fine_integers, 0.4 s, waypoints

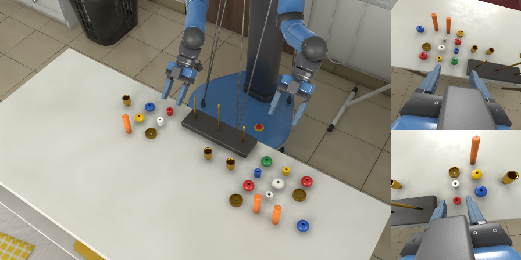R 568 80 61, 70 12 -71, 17 -98 0, 48. L 454 460 149, 70 9 -71, 13 -99 0, 71. Camera 1276 889 1217, -44 -44 -78, -67 74 -4
56783,7977,6059,-28298,-2480,-11727,4847,45368,45971,14929,-28503,-1840,-11852,7132

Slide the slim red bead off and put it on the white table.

53213,7464,12059,-28277,-2570,-11697,7964,45327,45991,14969,-28532,-1829,-11834,8209
